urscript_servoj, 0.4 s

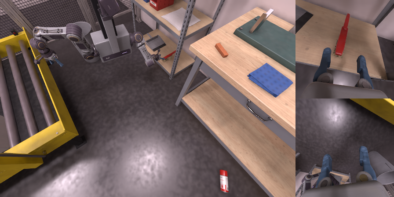R joints 156 -5 -112 113 -67 -68 -7, 98 -460 717, 0 0 -100, -65 -76 0, 69. L joints 36 14 -17 86 40 27 -47, -48 567 223, -19 84 -51, 97 22 0, 65. Torso joints 10. Base. Camera 987 -89 1436, -41 17 -90, 41 91 -1
servoj([2.7270, -0.0914, -1.9469, 1.9700, -1.1743, -1.1893, -0.1187]) # right
rq_move(11) # right
servoj([0.6212, 0.2417, -0.2987, 1.5012, 0.6959, 0.4668, -0.8203]) # left
rq_move(25) # left
set_torso([0.010])
set_base([0.000, 0.000, 0.0000])

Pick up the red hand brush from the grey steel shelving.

servoj([2.7153, -0.1031, -1.9640, 1.9936, -1.1740, -1.1897, -0.1380]) # right
servoj([0.6116, 0.2547, -0.3079, 1.4892, 0.6830, 0.4710, -0.8267]) # left
set_base([-0.013, 0.032, -0.0001])
